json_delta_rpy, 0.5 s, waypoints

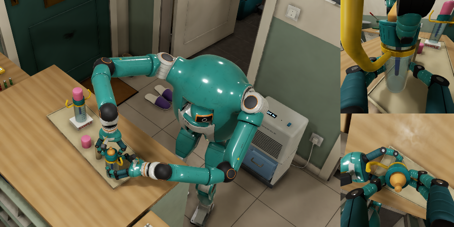R 570 -186 157, 0 1 -100, 30 -95 -1, 47, tips 0 -32 145, 12 32 146, -12 31 146. L 570 -182 77, 19 -95 -25, -98 -19 -1, 48, tips 0 33 145, 12 -32 146, -12 -33 146. Base. Camera 1439 495 1500, -63 -31 -71, -49 87 6

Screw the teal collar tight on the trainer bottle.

{"right": {"position": {"x": 0.0, "y": 0.1, "z": -0.2}, "rotation": {"roll": 0.0, "pitch": 0.0, "yaw": 37.9}, "grip": 0.48, "thumb": {"thumb_x": 0.0, "thumb_y": -7.4, "thumb_z": 0.0}, "index": {"index_x": 0.0, "index_y": 6.6, "index_z": 0.0}, "middle": {"middle_x": 0.0, "middle_y": 6.3, "middle_z": 0.0}}, "left": {"position": {"x": 0.2, "y": 0.8, "z": -1.6}, "rotation": {"roll": 0.1, "pitch": 0.2, "yaw": 0.1}, "grip": 0.27, "thumb": {"thumb_x": 0.0, "thumb_y": -28.3, "thumb_z": -9.7}, "index": {"index_x": 0.0, "index_y": 22.9, "index_z": -6.0}, "middle": {"middle_x": 0.0, "middle_y": 22.9, "middle_z": -5.9}}}
